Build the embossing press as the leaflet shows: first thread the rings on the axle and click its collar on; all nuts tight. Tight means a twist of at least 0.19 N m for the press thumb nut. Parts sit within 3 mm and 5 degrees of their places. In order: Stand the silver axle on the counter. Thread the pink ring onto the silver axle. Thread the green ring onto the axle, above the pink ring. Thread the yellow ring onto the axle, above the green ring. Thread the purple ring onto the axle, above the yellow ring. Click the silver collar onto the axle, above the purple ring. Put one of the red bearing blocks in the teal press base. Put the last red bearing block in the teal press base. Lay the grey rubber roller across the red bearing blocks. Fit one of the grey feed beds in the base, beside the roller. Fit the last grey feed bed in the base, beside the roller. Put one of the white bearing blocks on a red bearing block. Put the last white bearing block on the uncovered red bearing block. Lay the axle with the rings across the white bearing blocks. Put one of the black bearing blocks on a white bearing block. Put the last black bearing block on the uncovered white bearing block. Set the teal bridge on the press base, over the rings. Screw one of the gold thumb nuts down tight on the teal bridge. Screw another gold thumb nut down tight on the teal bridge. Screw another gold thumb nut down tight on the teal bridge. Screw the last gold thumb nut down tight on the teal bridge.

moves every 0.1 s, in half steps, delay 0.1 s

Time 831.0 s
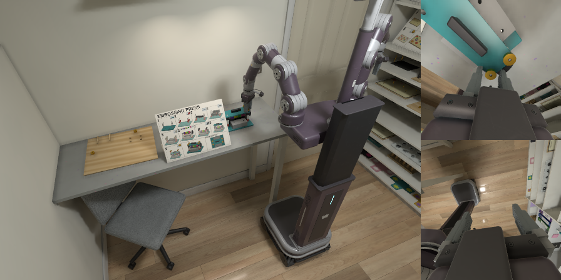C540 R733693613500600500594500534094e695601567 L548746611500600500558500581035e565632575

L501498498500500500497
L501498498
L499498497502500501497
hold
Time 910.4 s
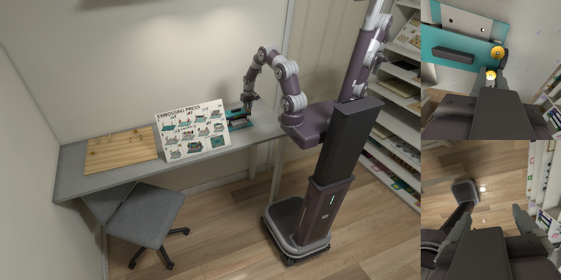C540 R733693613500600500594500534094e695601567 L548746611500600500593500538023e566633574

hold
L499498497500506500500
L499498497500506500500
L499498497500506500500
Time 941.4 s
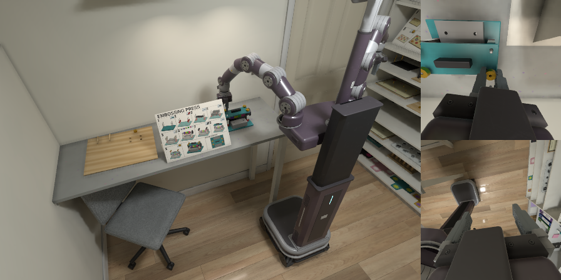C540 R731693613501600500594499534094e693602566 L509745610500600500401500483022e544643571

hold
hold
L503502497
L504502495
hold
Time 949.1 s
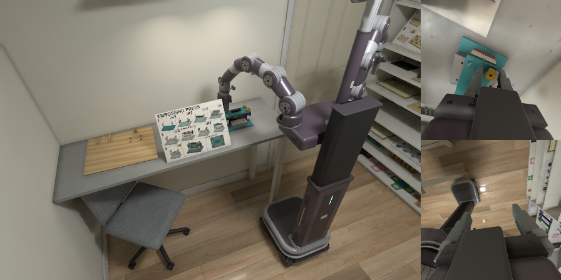C540 R731693613501600500594499534094e693602566 L509746611499600500429499570035e544643571

L501498498502402501500
L501498498503402499500
L501498496501402498500
L501498498500414500500
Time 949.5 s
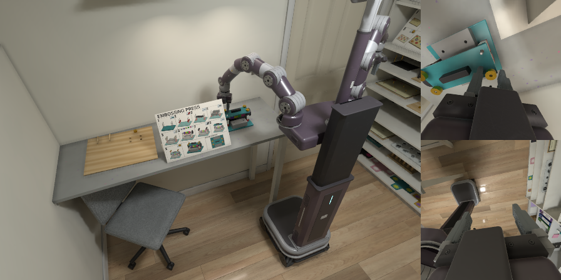C540 R731693613501600500594500534094e693602566 L509746611499600501400499503035e544643571

L501498498500436500500
L501498498500462500500
L501498498502484501500
hold
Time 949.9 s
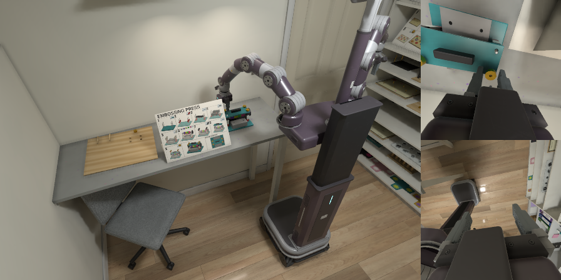C540 R731693613501600500594499534094e693602566 L509746611499600500408499462035e544643571

hold
L501498498500502500497
hold
L501498498500500500497
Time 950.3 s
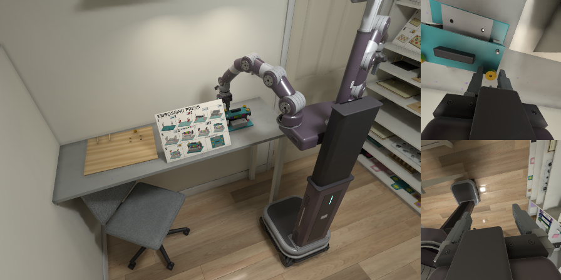C540 R731693613501600500594499534094e693602566 L509746611499600501408500462032e544643571

L501498498500500500497
L501498498500500500497
L501498498500500500497
L501498498500500500497
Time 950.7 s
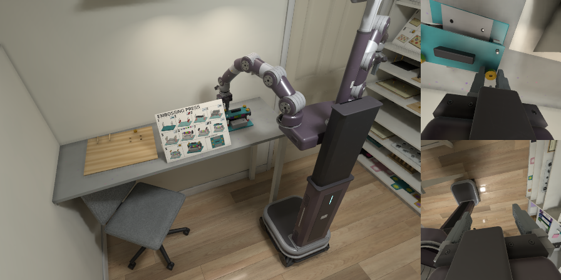C540 R731693613501600500594499534094e693602566 L509746611499600501408500462026e544643571

L501498498500500500497
L501498498500500500497
L503498499500500500497
L503498499500500500497
L503498499500500500497
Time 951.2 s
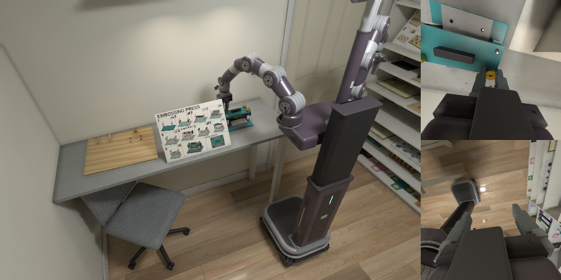C540 R731693613501600500594499534094e693602566 L509746611499600500408499462023e544643571

L503498499500504500497
L503498499500522500497
L501498498500546500500
L503498499500572500500
L503498499500592500497
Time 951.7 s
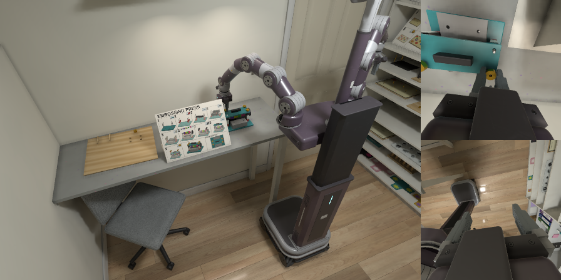C540 R731693613501600500594499534094e693602566 L509746611499600500401499486023e544643571

L503498499500600500500
L503498499499600502500
L503498499499598502500
L503498499498598499500
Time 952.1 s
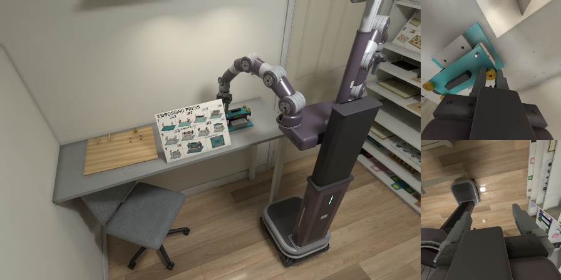C540 R731693613501600500594499534094e693602566 L509746611499600501418499557023e544643571

L503498499498598499497
L501498498500598500497
L501500498500600500497
L501500496500600500497
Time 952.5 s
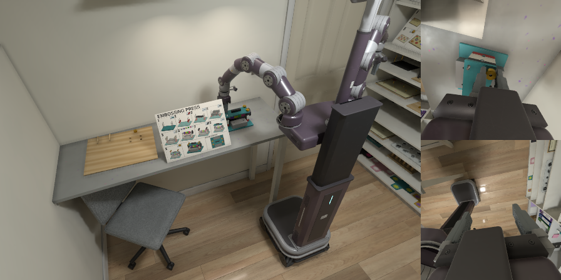C540 R731693613501600500594499534094e693602566 L509746611499600501479499598023e544643571

L501500496498600499500
L501500496497600501497
L501500498499598502500
L501500498500594500500
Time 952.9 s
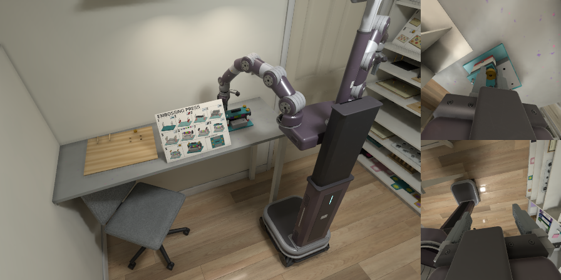C540 R731693613501600500594499534094e693602566 L509746611499600501553500585023e544643571

L501500498498576499500
L501500498497552501500
L501500498499528502500
hold
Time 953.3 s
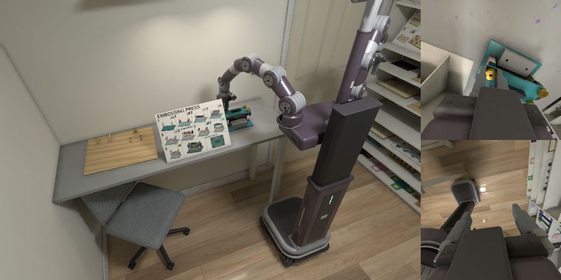C540 R731693613501600500594499534094e693602566 L509746611499600500587501549023e544643571

hold
L501500498500500500512
hold
hold
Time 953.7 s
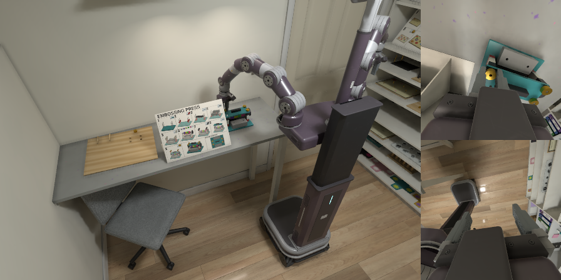C540 R731693613501600500594499534094e693602566 L509746611499600500588501547035e544644571

L501498496500486500500
L501496496500464500500
L501496498502440501500
L500498500502418501500
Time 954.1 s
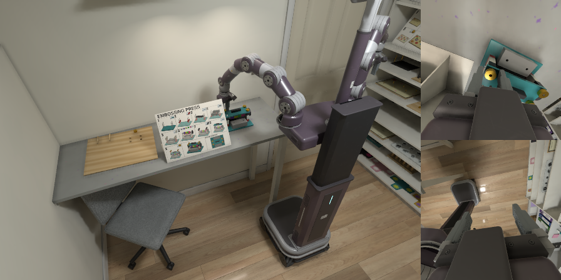C540 R731693613501600500594499534094e693602566 L509746610499600500578501563035e544643571

L501500498500404500500
L501500498500400500500
L501498498503402499500
L501498498503402499500
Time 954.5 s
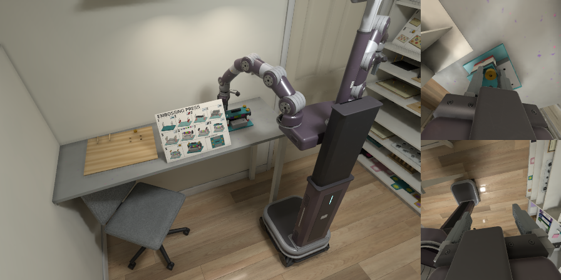C540 R731693613501600500594499534094e693602566 L509746611499600500517500599035e544643571

L501498498502400501500
L501498498502400501500
L503498499500402500500
L501498498500402500500
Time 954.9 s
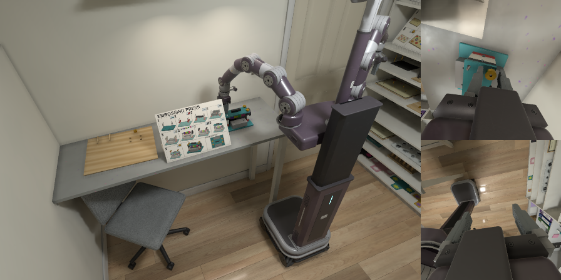C540 R731693613501600500594499534094e693602566 L509746611499600500444499583035e544643571

L501498498502402501500
L501498496503400499500
L501498496503400499500
L501498498500402500500
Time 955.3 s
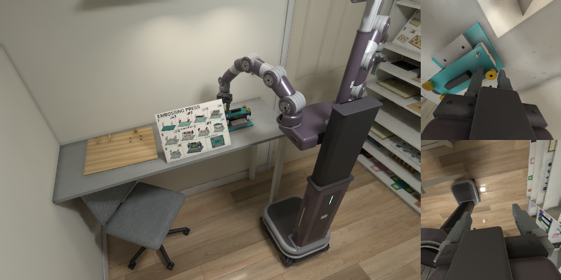C540 R731693613501600500594500534094e693602566 L509746610499600500402499522035e544643570

L501498498500414500500
L501498498502434501500
L501498498502460501500
L501498498500486500500
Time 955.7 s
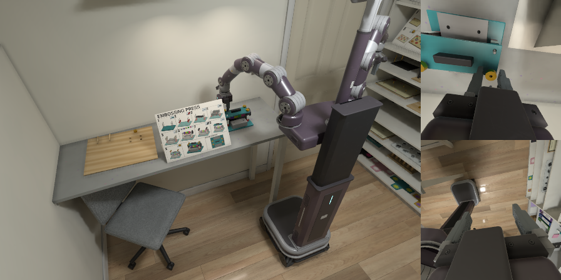C540 R731693613501600500594499534094e693602566 L509746610499600501407499464035e544643570

hold
L501498498500500500500
hold
L501498498500500500497
hold
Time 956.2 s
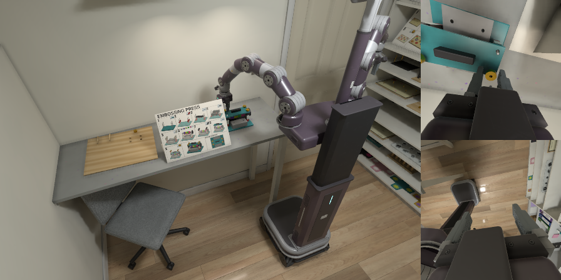C540 R731693613501600500594499534094e693602566 L509746610499600500408500461035e544643571

L501498498500500500497
hold
L501498498500500500497
hold
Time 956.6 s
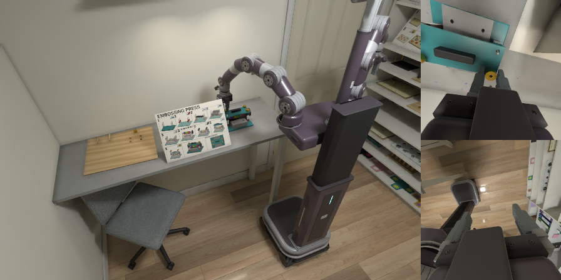C540 R731693613501600500594499534094e693602566 L509746610499600500408500461026e544643571

L501498498500500500497
hold
L503498499500500500497
hold
L501498498500502500497
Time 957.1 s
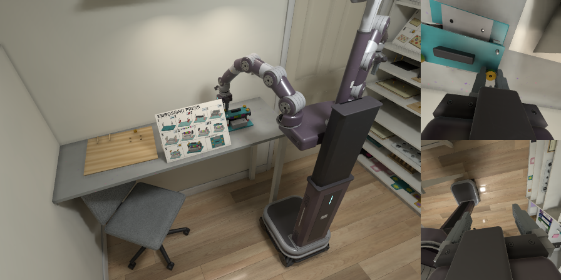C540 R731693613501600500594499534094e693602566 L509746610499600500408499461023e544643571

L501498498500514500497
L501498498500534500497
L503498499500558500500
L503498499500582500497
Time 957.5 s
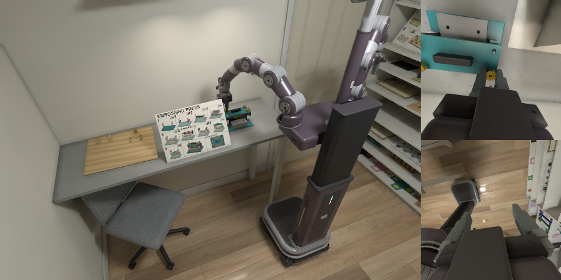C540 R731693613501600500594499534094e693602566 L509746610499600500401499486023e544643571

L503500499500596500500
L503500499500600500500
L503500499500600500500
L503500499500598500500
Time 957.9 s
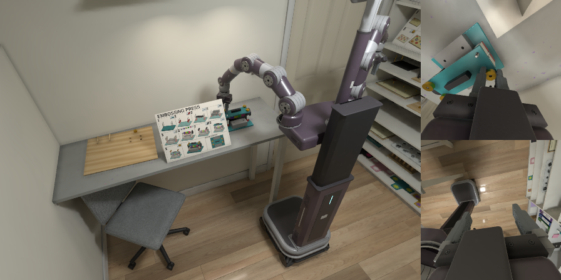C540 R731693613501600500594499534094e693602566 L509746611499600501418499557023e544643570

L503500499500598500497
L503500499497598501500
L503500499497600501497
L503500497500600500497
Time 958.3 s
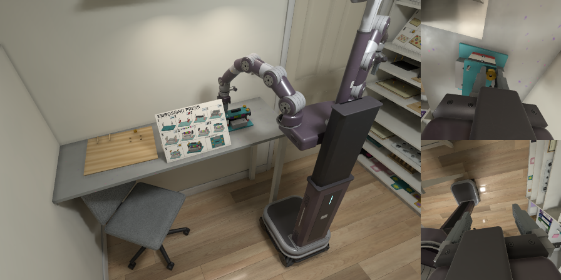C540 R731693613501600500594499534094e693602566 L509746611499600500480500598023e544643571

L503500497500598500497
L503500497498598499500
L503500497498600499497
L503500497498598499500
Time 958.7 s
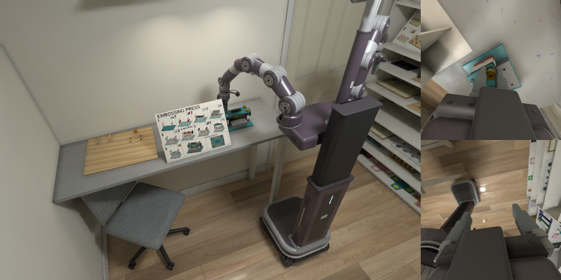C540 R731693613501600500594499534094e693602566 L509746611499600501553500585023e544643570

L503500497497586501500
L503500497497566501500
L503500497500540500500
hold
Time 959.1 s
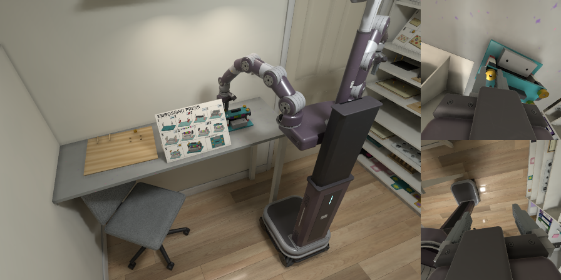C540 R731693613501600500594499534094e693602566 L509746611499600501587500549023e544643570

hold
L501498498500500500500
hold
L501498498500500500497
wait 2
L501498498500498500512
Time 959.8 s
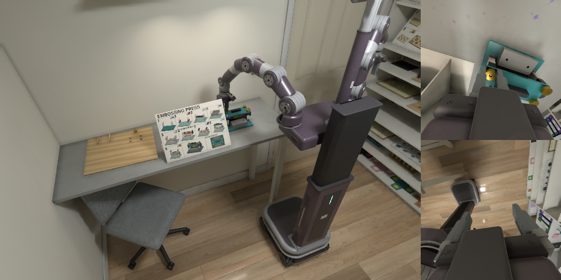C540 R731693613501600500594499534094e693602566 L509746611499600501588500547023e544643570

hold
hold
hold
L501498498500490500500
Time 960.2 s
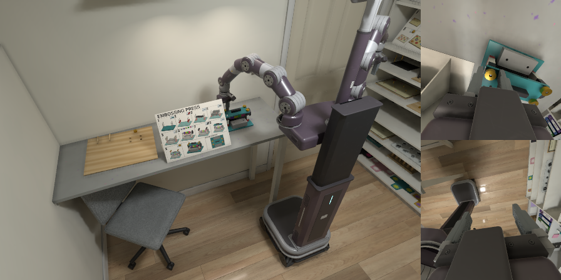C540 R731693613501600500594499534094e693602566 L509746611499600501588500548035e544643570

L503498497500470500500
L503498497500446500500
L501498498500422500500
L501498498501406498500
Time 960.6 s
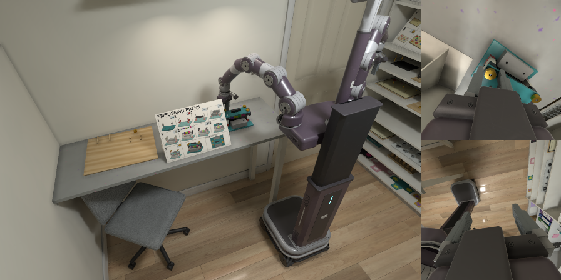C540 R731693613501600500594499534094e693602566 L509746611499600500562501578035e544643571

L501498498503402499500
L501500498502402501500
L501500498500402500500
L501498498500402500500
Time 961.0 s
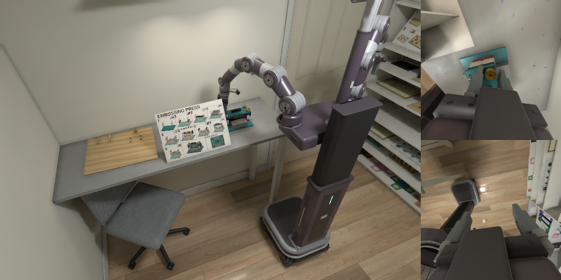C540 R731693613501600500594499534094e693602566 L509746611499600500492500600035e544644571

L501498498502400501500
L501498498503400499500
L501498498503402499500
L501498498502402501500
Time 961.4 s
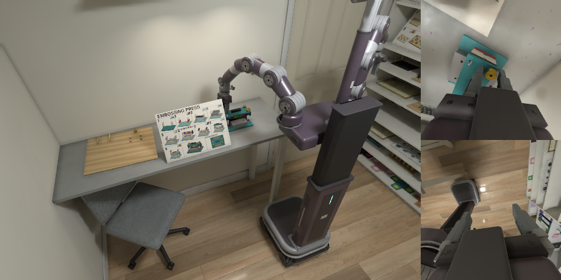C540 R731693613501600500594500534094e693602566 L509746611499600501425499567035e544644571

L501498498500402500500
L501498498500402500500
L501498498502402501500
L501498496502410501500
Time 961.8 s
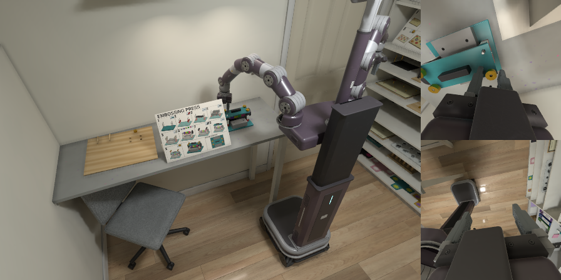C540 R731693613501600500594499534094e693602566 L509746611499600500400499497035e544644571

L499498496500430500500
L499498497500456500500
L501498498500480500500
hold
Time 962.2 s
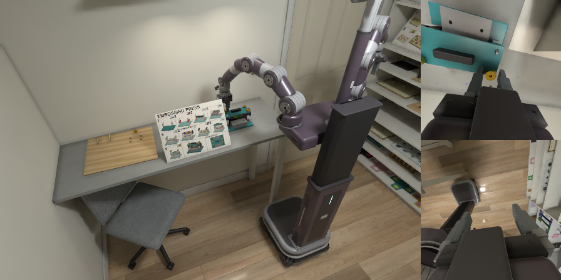C540 R731693613501600500594499534094e693602566 L509746610499600500408499461035e544644570

hold
L501498498500502500497
hold
L501500498502500501497
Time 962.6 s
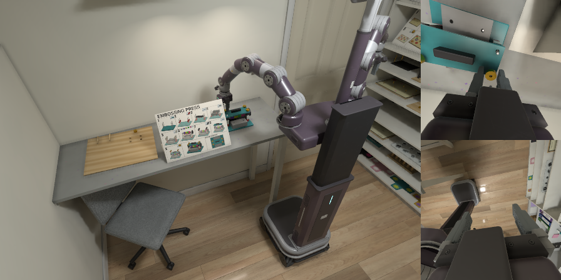C540 R731693613501600500594500534094e693602566 L509746611499600500408499462032e544644571

hold
L501498498500500500497
hold
L501498498500500500497
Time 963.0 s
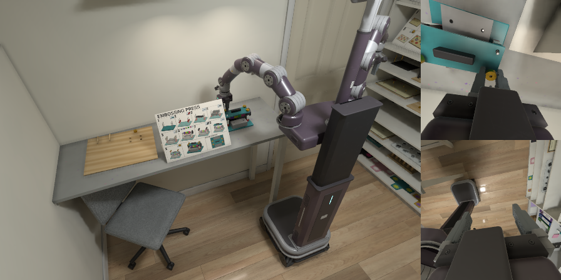C540 R731693613501600500594499534094e693602566 L509746611499600500408499461026e544644570

hold
L501498498500500500497
hold
L501498498500502500497
L501498498500520500497
L503498499500542500497
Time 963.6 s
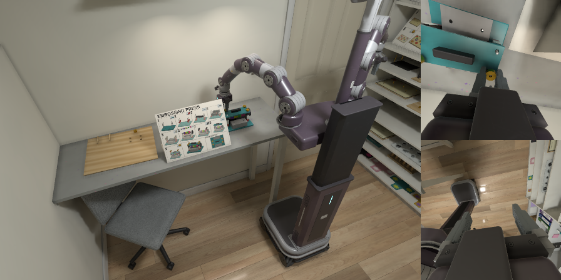C540 R731693613501600500594499534094e693602566 L509746610499600500406499467023e544644570

L503498499500566500500
L503498499500588500497
L503498499500598500500
L503498499498598499500
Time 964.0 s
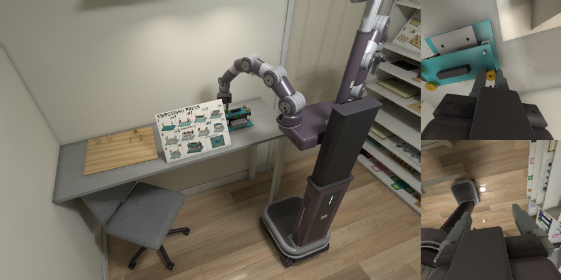C540 R731693613501600500594499534094e693602566 L509746610499600501404499528023e544644570

L503498499498598499500
L503500499500598500500
L503500499500598500497
L503500499500600500497
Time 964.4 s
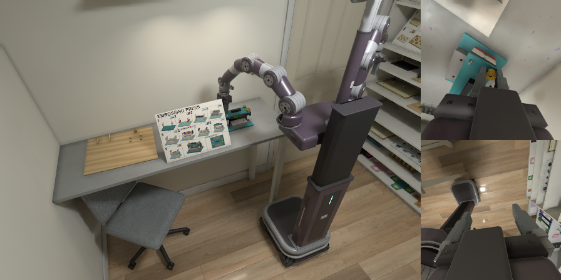C540 R731693613501600500594499534094e693602566 L509746611499600500449499586023e544644571

L503500497500600500497
L503500497497600501497
L503500497497600501500
L503500497498598499500
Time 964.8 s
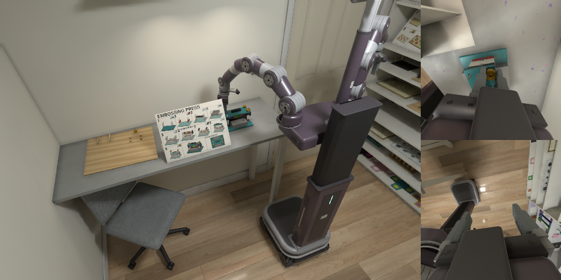C540 R731693613501600500594499534094e693602566 L509746611499600500523500597023e544644570

L503500497498598499500
L503500497498596499500
L503498497498580499497
L503498497500560500500
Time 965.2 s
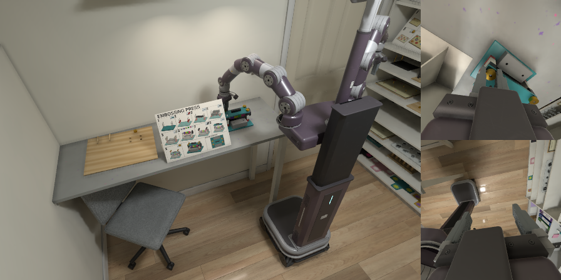C540 R731693613501600500594499534094e693602566 L509746611499600500580500560023e544644570

L503498497500532500500
hold
hold
L503498497500500500512
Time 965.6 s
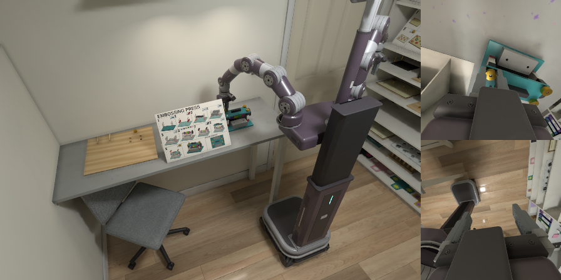C540 R731693613501600500594499534094e693602566 L509746611499600501588500547023e544644570

hold
hold
hold
L498498499500496500500
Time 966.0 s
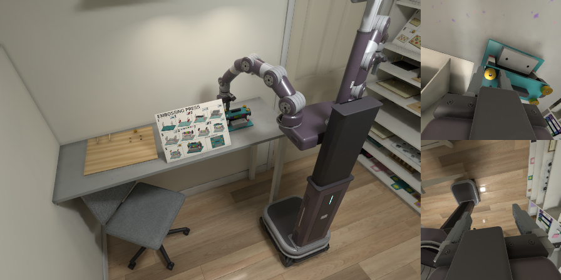C540 R731693613500600500594500534094e693602566 L509746610499600501588500547035e544644570

L498500499500480500500
L501498498500460500500
L501498498500434500500
L501498498500412500500
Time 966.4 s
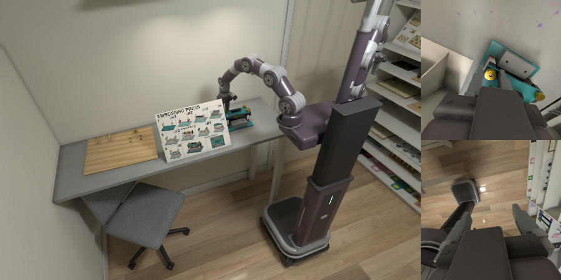C540 R731693613501600500594499534094e693602566 L509746611499600500570500572035e544644571

L501498498502402501500
L501498498502400501500
L501498496503402499500
L501498498503402499500
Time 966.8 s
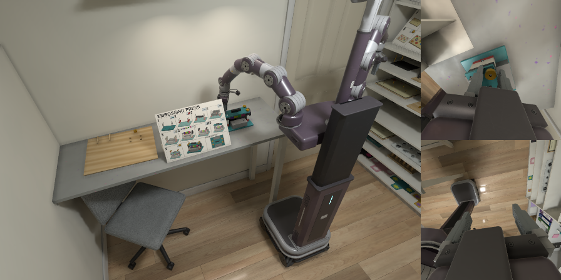C540 R731693613501600500594500534094e693602566 L509746611499600501502499600035e544644570

L501498498500400500500
L501498498500400500500
L501498498502402501500
L501498498502402501500
